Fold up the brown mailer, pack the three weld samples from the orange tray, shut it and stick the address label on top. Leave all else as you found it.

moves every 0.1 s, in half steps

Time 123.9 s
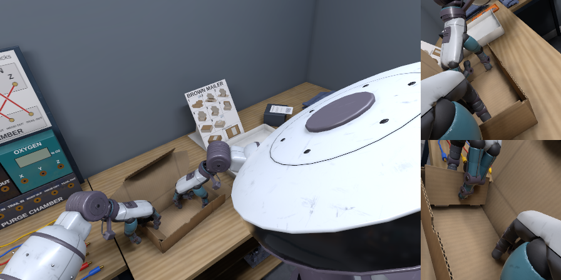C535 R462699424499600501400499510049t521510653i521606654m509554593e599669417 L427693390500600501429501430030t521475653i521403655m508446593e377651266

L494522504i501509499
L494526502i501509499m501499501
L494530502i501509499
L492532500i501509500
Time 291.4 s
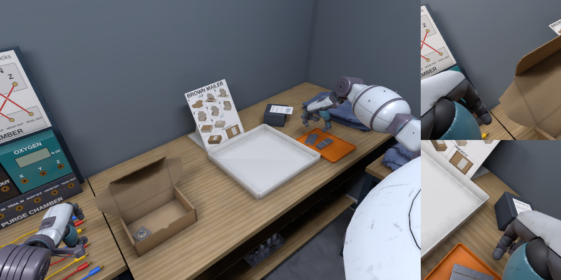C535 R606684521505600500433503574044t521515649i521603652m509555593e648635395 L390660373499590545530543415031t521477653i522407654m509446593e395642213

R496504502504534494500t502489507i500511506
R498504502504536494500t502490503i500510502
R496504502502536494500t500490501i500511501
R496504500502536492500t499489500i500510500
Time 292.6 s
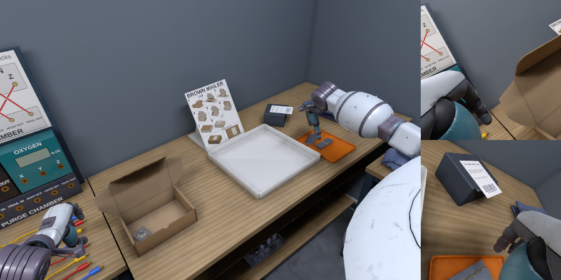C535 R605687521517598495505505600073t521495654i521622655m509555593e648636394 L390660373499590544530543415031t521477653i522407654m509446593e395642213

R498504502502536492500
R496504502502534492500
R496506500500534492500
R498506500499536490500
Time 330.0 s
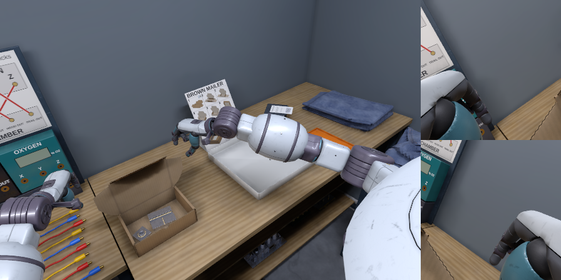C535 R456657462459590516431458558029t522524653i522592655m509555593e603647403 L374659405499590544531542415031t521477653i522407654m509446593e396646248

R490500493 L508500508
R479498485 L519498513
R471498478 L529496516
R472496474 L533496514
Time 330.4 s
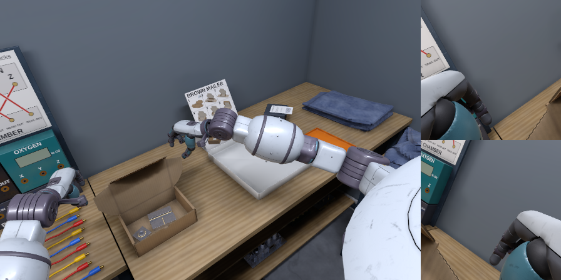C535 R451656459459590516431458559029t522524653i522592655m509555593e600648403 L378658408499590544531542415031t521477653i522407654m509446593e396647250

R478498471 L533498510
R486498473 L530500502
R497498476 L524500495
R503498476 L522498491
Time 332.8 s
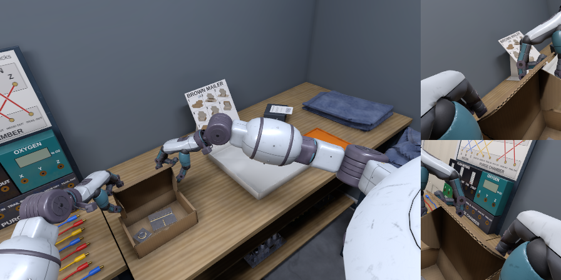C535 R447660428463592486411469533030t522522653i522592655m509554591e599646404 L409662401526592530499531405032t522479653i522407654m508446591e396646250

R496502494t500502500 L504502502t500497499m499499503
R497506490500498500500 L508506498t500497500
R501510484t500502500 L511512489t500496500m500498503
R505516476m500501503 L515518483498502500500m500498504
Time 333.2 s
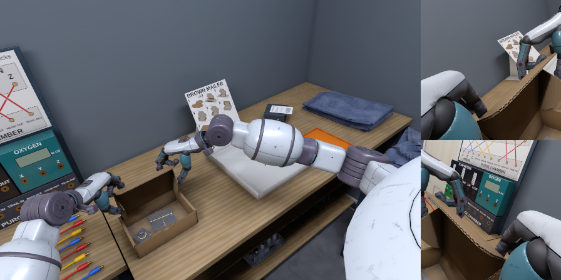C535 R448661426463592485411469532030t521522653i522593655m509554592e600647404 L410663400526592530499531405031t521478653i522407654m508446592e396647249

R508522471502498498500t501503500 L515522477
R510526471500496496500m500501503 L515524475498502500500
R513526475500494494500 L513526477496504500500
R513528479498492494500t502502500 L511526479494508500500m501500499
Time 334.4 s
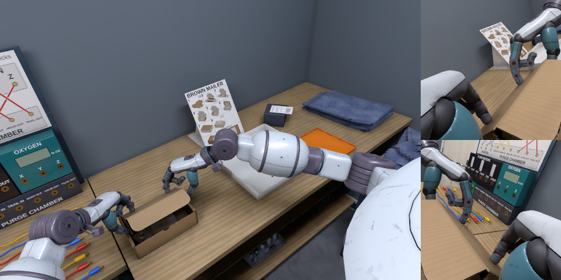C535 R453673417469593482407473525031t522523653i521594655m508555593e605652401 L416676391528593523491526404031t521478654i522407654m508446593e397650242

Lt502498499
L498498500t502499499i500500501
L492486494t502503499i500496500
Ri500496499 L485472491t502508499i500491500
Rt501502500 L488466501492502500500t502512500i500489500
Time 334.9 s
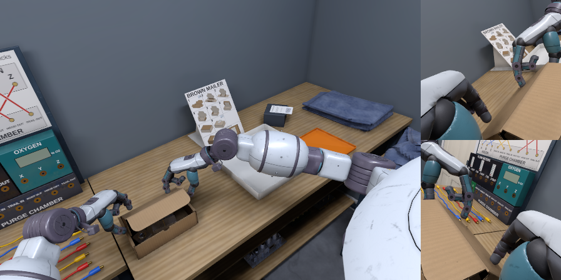C535 R453673417469593482407473524031t522523653i521594654m508555593e605652401 L414672390528593522491525404040t523483653i522400655m508446593e396649242

L495474514482504503500t499512500i500489500
Rt500503500 L500484528474504505500t498511501i500490500
Rt500506500i501494500m500499497 L502490532472506506500t498511500i500490499
Rm500499496 L504492534472506506500t499511500i500489500
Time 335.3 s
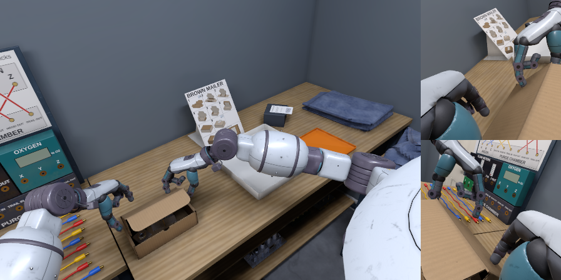C535 R453673417469593482407474525031t522523653i522594654m508555592e605652402 L413669394526596507488510401059t522496653i522388655m508446593e396643254

L504490534472506506500t500509500i500491500
Rm500500497 L504492534470506508500
Rt501503499m500500497 L504492534470506508500
Rm500500496 L504492534472506508500
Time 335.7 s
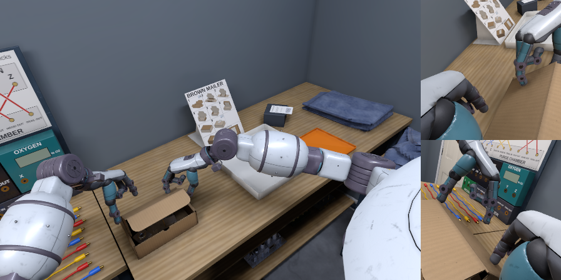C535 R453673417469593482407474525029t521524653i522593655m508554587e605652402 L414667400522596483483487402072t522505653i522379655m508446593e399636272

Rt501502500i500496500m500500496 L504492534472506508500
Rt501501500i500497500m500501497 L504492534472506508500
Rt501500500i500498500m500501500 L504492534472506506500
Rm500500502 L504494534472506506500
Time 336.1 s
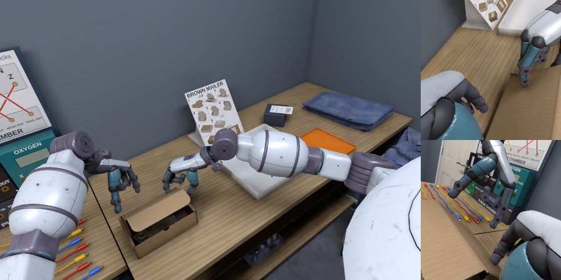C535 R453673417469593482407474525030t521524653i522593655m508555584e605652402 L414666405518592465480469407072t522505653i522379655m508446593e405628290

Ri500499500m500500503 L504496532472506508500
Rt502500500m500500503 L506496534472506508500
Rt502501500i500498500 L506498532474506507500
Rt502502500i500497499 L503514522482504507500
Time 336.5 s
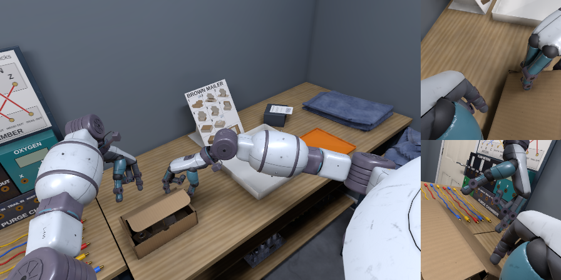C535 R453673417469593482407474524031t521523653i522594655m508555587e605652402 L415665412513583446477449417072t522505653i522379655m508446593e417619309

Rt502504500i500496499m500500499 L501536512490502505500
Rm500500497 L496552504e513514509
Rt502504500i500494500 L496556502e504518500
Rm500500497 L500552498
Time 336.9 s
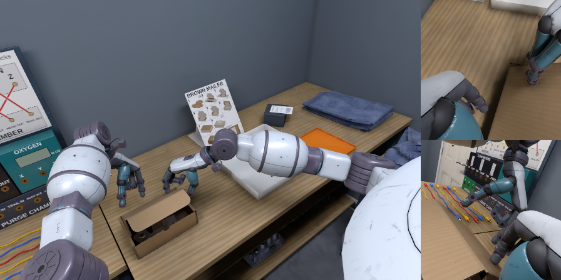C535 R453673417469593482407474525029t522524653i522593654m508555585e605652402 L415675413512581443478446419072t522505653i522379655m508446593e421621314

L504548494
L506538492
Rt501503500i500496500m500500499 L505530490
Rt501501500i500497500 L507518490
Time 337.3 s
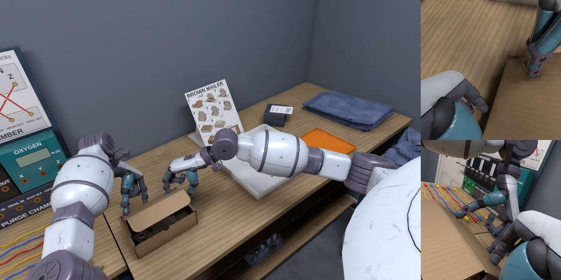C535 R453673417469593482407474525029t522524653i522593655m508555583e605652402 L416682411511582443478447419072t522505653i522379655m508446593e420626311

Ri500498500m500500501 L505508490
Rt501501500i500500499m500500503 L504502494
Rt501500500m500500504
Rm500500504
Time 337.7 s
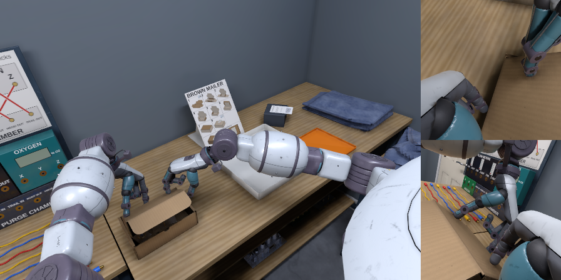C535 R453674417469593482407474525030t521523653i522593654m508555586e605652402 L417682410511581443477446419072t520505653i522379655m508446593e419627310

hold
Rt500503499i500497500m500500501
Rt500505499i500496500m500500498 Lt502500500
R506488500t500506499i500495500m500500496
R516470503t501505500e516480507
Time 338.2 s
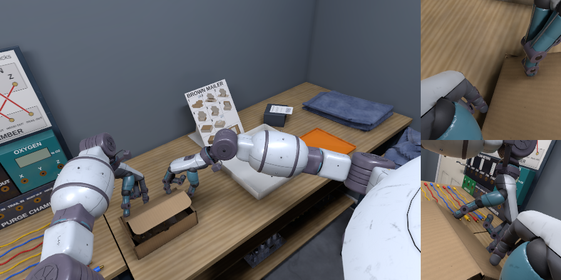C535 R453674417469593482407474525029t521523653i522591654m508555587e605652402 L417683410511581443477446419072t520505653i522379655m508446593e419627310

R524444497t502505500m500500496e523468509 Lt502499500
R525420479t501498501i499505501m500500507e523464511
R521428451m500500509
R515462441 Lt502499500
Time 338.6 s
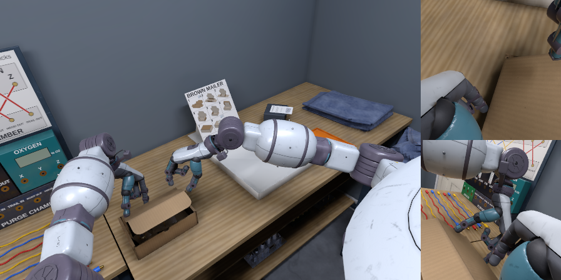C535 R458660413469593482407474525028t521525653i522592655m508554590e610645404 L417683410511581443477446419072t521505653i522379655m508446593e419627310

R506492462t500498500
hold
R500502502
hold
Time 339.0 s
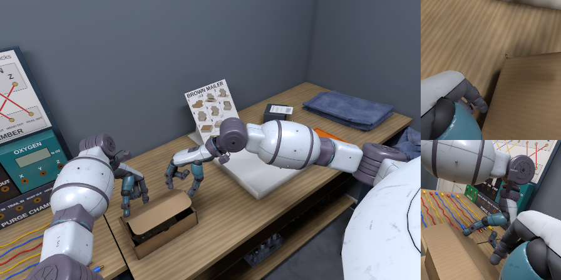C535 R459659408469593482407474525030t521523653i521593655m508555592e611645403 L417683410511581443477446419072t522505653i522379655m508446593e419627310

hold
R503498480 L500500500500500500500
R506496460 L500500500t501499501
R507498440502506502500
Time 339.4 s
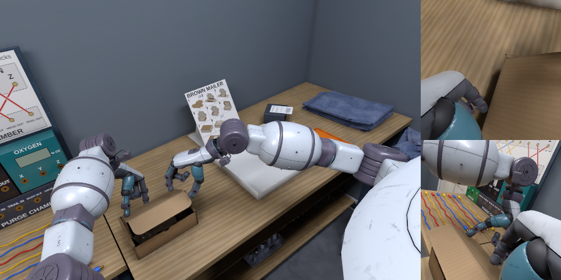C535 R460658404469593481407474525030t521523653i521593655m508555592e612646403 L417683410511581443477446419072t522505653i522379655m508446593e419627310

R506502430506512504500 Lt501498501
R502508430512520507500
R496510438515528509500
R495510444517530511500
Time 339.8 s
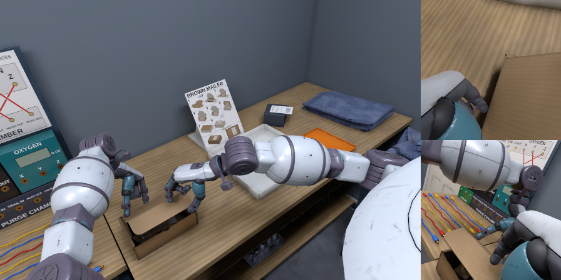C535 R461659392464593491411469533030t521523653i521593655m508555592e613651401 L417682410511581443477446419071t522504654i522379655m508446593e419627310

R493510446517530511500 Lt500499500
R493510446519530511500e465556478 Lt500499500
R493510444519532509500 Lt500499500
R493510444519532509500 Lt501500500
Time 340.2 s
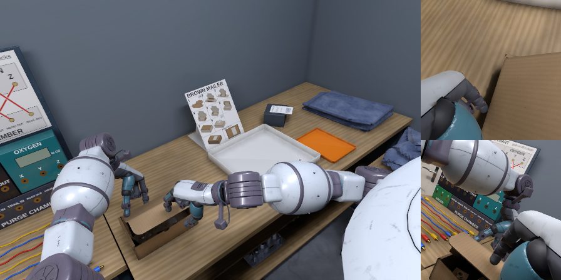C535 R459661380456589513425456549030t521523653i521593655m508555592e607663396 L417682410511581443477446419071t522504653i522379655m508446593e419627310

R491512446517530509500 Lt501500500
R488516465515526509500 Lt501500500
R483520483512520505500 Lt500500499
R482522503 Lt499500500
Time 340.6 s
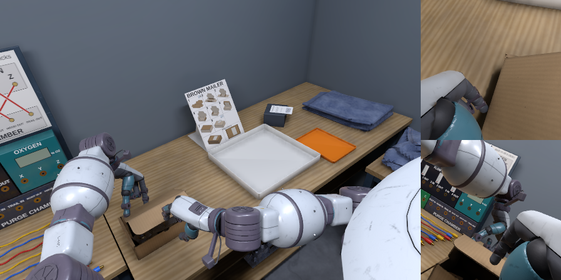C535 R457664373454584529438446557030t521523653i521593655m508555592e597675389 L417682410511581443477446419072t522504653i522379655m508446593e419627310

R485520515
R493512514
hold
R500500500
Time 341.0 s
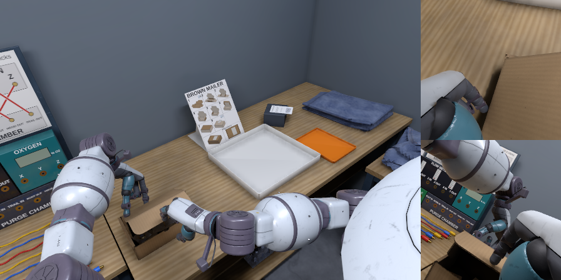C535 R455666375455584531439446557030t521523653i521593655m508555592e596676388 L417682410511581443477446419072t521505653i522379655m508446593e419627310

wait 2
Lt501500500
R498508504e502498502
R494520508e506500498
R493530510e508506494
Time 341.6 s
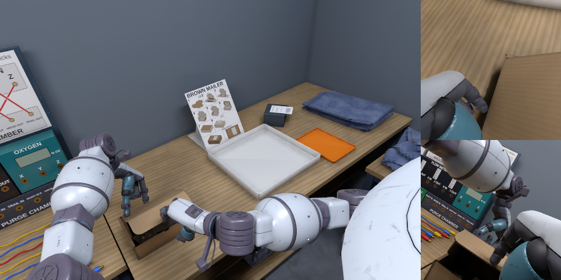C535 R455667376455584531439446557030t521523653i521593655m508555592e596676388 L417683410511581443477446419072t521505653i522379655m508446593e419627310

R492534508e510510491
R493536510e510512491
R491534515i500499499e508510492
R489532517e506508494
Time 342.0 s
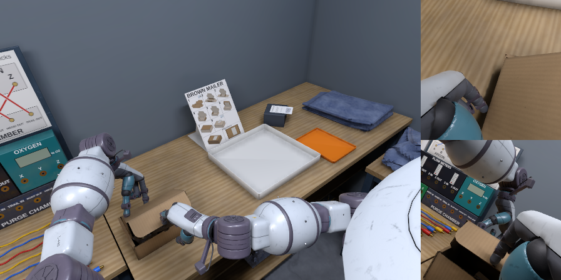C535 R453674378455584531439446557030t521523653i521594655m508555592e598678387 L417682410511581443477446419072t522505653i522379655m508446593e419627310

R487528521e502504496
R485526525e500502498
R482522527e496500500
R485516523e496500500
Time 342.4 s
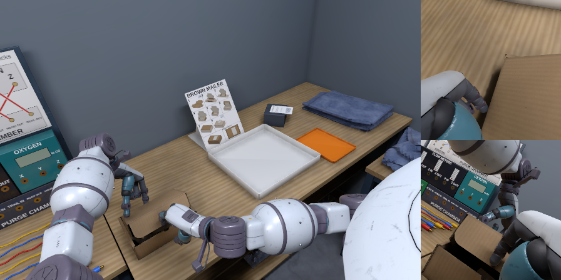C535 R450680383455584531438446557029t521523653i522591654m508555592e598679386 L417683410511581443477446419072t522505653i522379655m508446593e419627310

R493508512i500502501e498500500
hold
hold
Ri499503501
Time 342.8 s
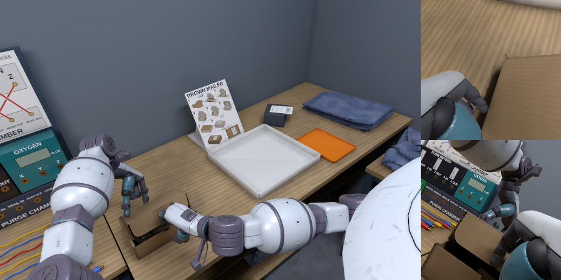C535 R449681384455584531439446557029t521523653i522591655m508555592e598679386 L417682410511581443477446419072t522505653i522379655m508446593e419627310

R498508500i499503500 L500502498504498500500
R502518498 L500506492510492497500
R504524492i499503500 L499512486518488497500
R507520488 L499516484522486497500t499500500
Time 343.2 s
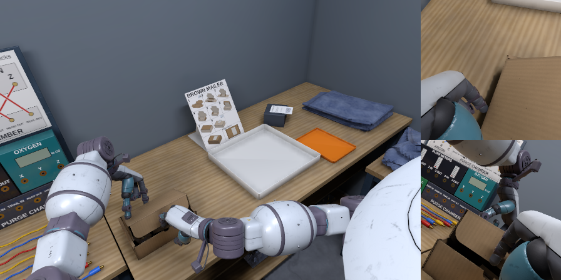C535 R449684384455584531439446557029t521523653i522591654m508555593e599680385 L417683409514585449481452414072t522505653i522379655m508446593e415630304

R515504479 L501518484526488497500
R530482468i499504500e516498499 L503522486528490494500
R542462466i500501500e520490507 L503520490528494494500
R547446477i500499500e525480513 L502518492524498497500
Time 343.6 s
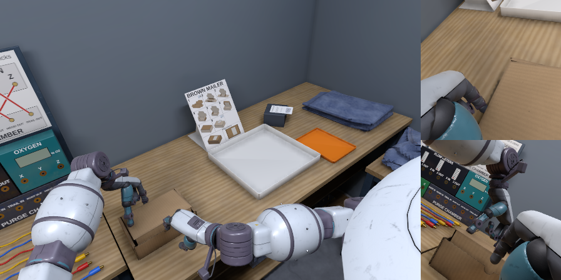C535 R455681378454584531439445557031t521523653i521595655m508555593e603680385 L418687408519592466486468406072t521505653i522379655m508446593e407637290

R548440495i500498500e527472518 L500516496516500499500t501500500
R543432514e527462524 L500516500
R531448518e521468523 L500516500504498498500
R513474511e509482512
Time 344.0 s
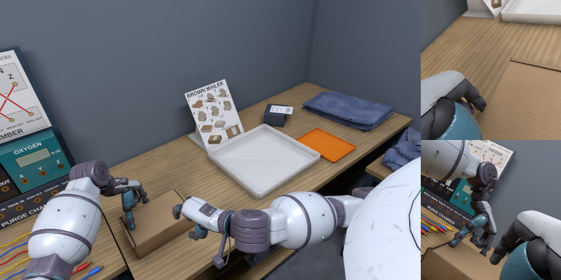C535 R464669379454584531439445557031t521523653i521594655m508555593e608674389 L418689407519594472486475404073t521505653i522379655m508446593e406640286

R502494502e500496504 L498508500
Re498500500 L498504500502500500500
hold
Rt500499500i500501500m500500501 L500504500
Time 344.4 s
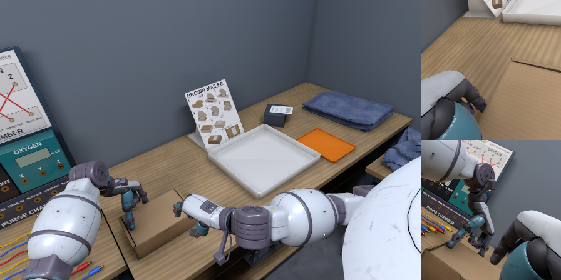C535 R464668379455584531439446557031t521523653i521594655m508555593e608673389 L418689407519594473486475404073t522506653i522379655m508446593e406640285

Rt500491501i501510501m499501514
Rt500478501i503521501m498512538 Lt500498500
Rt500471500i504526500m497546556
Rt500473498i503524498m498571545
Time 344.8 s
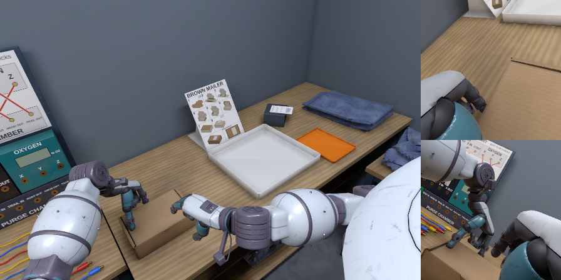C535 R464668379455584531439446557068t521503655i524614656m506568633e608673389 L418690407519594473486475404073t522506653i522379655m508446593e406640285

Rt500484497i506516497m499562521 Lt500498501
Rm501531503
Rm500511499 Lt500497501
hold
